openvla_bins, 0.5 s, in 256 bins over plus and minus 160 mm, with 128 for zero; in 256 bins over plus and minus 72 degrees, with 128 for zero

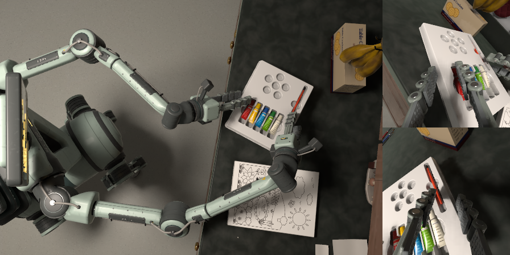R 316 -11 1014, 36 -56 75, 39 82 42, 39. L 152 -92 1029, 83 -25 49, 55 42 -72, 35. Camera 1094, 0 -15 -99

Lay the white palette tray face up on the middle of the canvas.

123 145 123 128 129 136 82 127 137 124 127 129 135 72
